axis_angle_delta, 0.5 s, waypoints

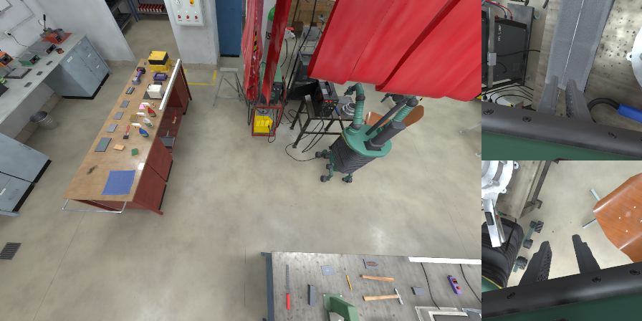R 466 -244 291, 6 -7 -100, 62 -78 9, 36. L 702 125 182, 48 0 -88, -88 0 -48, 15. Base. Camera -1297 1590 1745, 48 0 -88, 3 -100 2

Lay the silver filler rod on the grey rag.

done
